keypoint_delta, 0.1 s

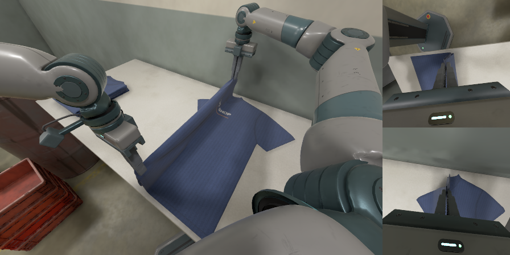R 228 372 712, 3 100 5, 82 0 -57, 5. L -144 374 189, 15 98 -11, -81 18 56, 4. Base. Head -28 47. Camera 1344, 0 73 68, 100 0 0

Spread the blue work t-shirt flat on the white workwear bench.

R526470481505499500497499505 L520472486514498491506497496 B500500500
